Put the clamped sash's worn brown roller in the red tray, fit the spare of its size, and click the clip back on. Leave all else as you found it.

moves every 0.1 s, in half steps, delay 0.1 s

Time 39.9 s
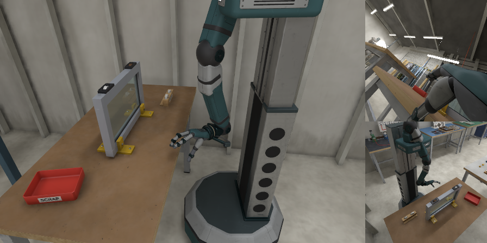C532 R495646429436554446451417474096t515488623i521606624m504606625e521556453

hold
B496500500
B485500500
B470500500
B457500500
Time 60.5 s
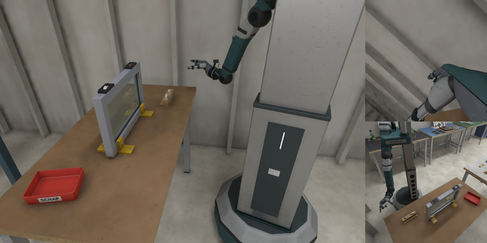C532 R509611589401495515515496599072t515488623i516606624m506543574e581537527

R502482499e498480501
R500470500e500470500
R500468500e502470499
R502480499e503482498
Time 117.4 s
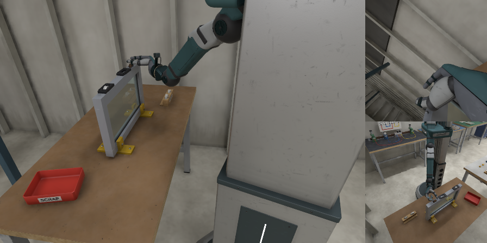C532 R439580514402492515516500599016t515525625i515568626m506544574e532530430

hold
hold
hold
hold
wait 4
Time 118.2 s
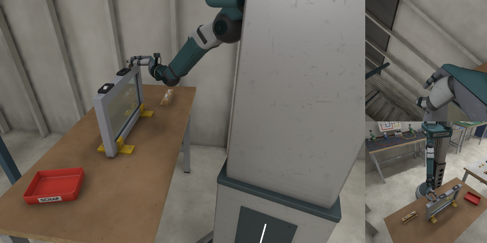C532 R439580514402492515516500599015t515526625i515568626m506544574e532530430

Rt500502500i500498500
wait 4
R500506500e500506500
R500518500e500518500
R500528500e500530500
R500526500e502528499
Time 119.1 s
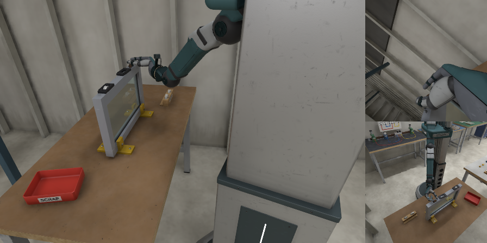C532 R439581514402492515516500599013t515527625i515567626m506544574e532532430

R500514500e502516499
hold
hold
hold
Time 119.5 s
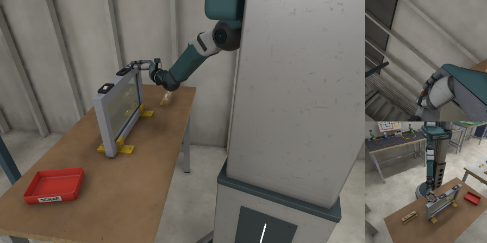C532 R439585514402491515515500599013t515527625i515566626m506544574e532536429

Rt500500499i499502499
Ri499502500
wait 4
Ri500503500
R500502500e500502500
R500504500e500504500
R500504500t500501500i499500500e500504500
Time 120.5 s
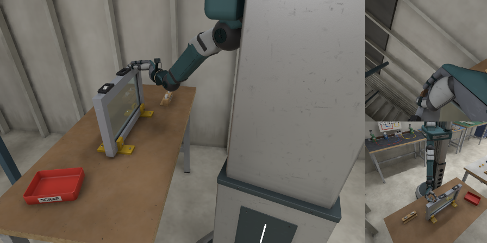C532 R439585514402492515515500599013t515527624i515566625m506544574e532536429

Rt500505499i500495499m500500499
Rt500509498i501491498m500500497
Rt500510498
Rm500500497
Rt499507499i500495499m500500497
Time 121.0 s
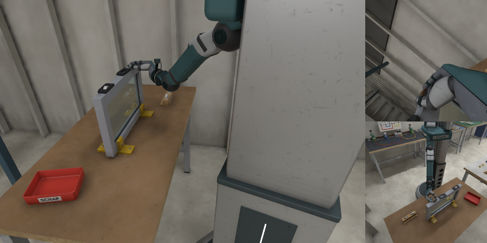C532 R439585514402491515515500599010t516528624i516563625m506544571e532536429

Rt499508498i500493498m500500497
Rm500500497
Rt499510498i501491498m500500497
Rm500500497
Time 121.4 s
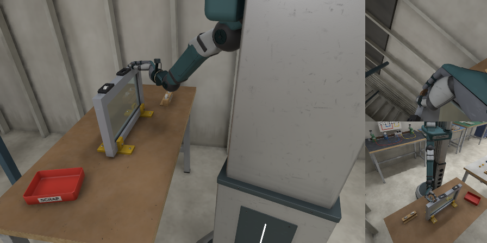C532 R439585514402491515515500599010t516529624i515563625m507544568e532536429

Rm500500497
Rm500500497
hold
R500496500e500494500
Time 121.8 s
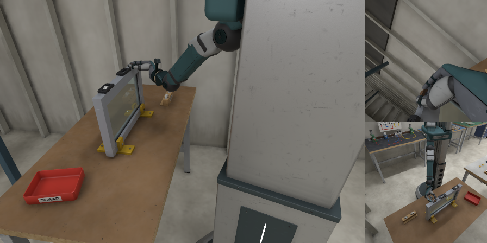C532 R439585514402491515515500599010t516529624i515563625m507544564e532536429

R500484500t499510497m500501499e500482500
R502470499t499511497i501491497e498468501
R502468499t499505499i500496499e498466501
R502478499i500500501e498476501
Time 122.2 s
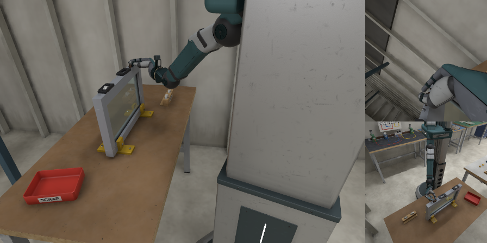C532 R439581514402492515515500599000t516538622i517555623m507545562e532533429

R500492500t499496503i499504503m499499512e500492500
Rt500498502i500502502
R500500500t500501501i500499501
Rt500505500i500496500
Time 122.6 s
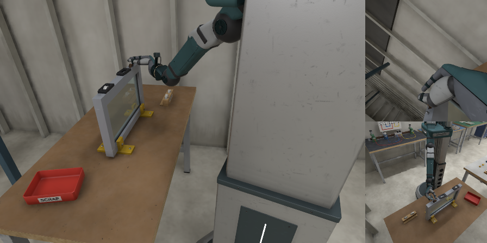C532 R439579514402492515515500599000t515536624i516558625m506543573e532530430

Ri500496500
Rt500504500i500495500
Rt500501500i500497500
Ri500499499
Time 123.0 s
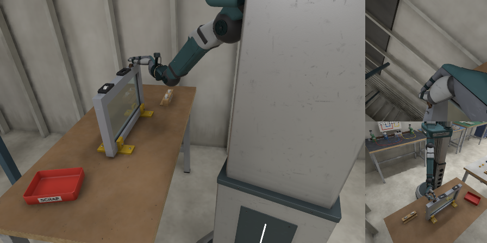C532 R439579514402492515515500599000t515540624i516554626m506544574e532530429

Rt500497500i500503500
Rt500491500i499511500
Rt500488500i499513500
Rt500490500
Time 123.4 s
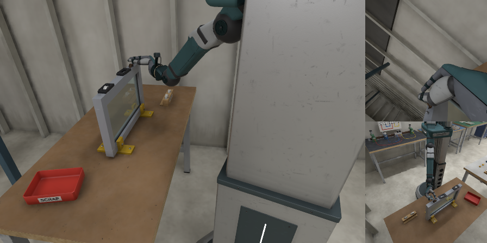C532 R439579514402492515515500599001t515535624i516559626m506544574e532530429

hold
hold
hold
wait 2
R500502500
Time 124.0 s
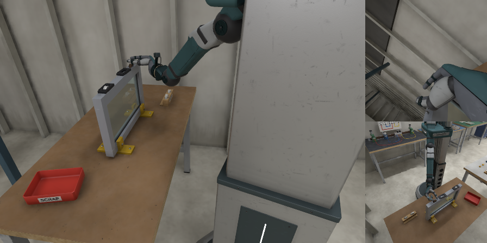C532 R439579514402492515515500599013t515527624i516566625m506544574e532530429

R500500500
R500498500
hold
hold
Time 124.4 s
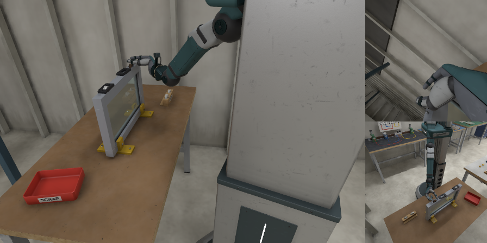C532 R439579514402491515515500599013t515527624i516566625m506544574e532530430

hold
hold
hold
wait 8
R500502500
